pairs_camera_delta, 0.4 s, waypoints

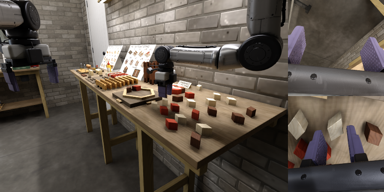R 97 -12 729, 3 95 32, 60 -27 75, 36. L -315 -40 460, 3 95 31, 57 -27 78, 94. Base. Camera 274, -3 -95 -31

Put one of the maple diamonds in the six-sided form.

R: position x=+0 y=+18 z=+6 rotation rx=-0.2 ry=+0.6 rz=-0.3 | L: position x=+0 y=+0 z=+0
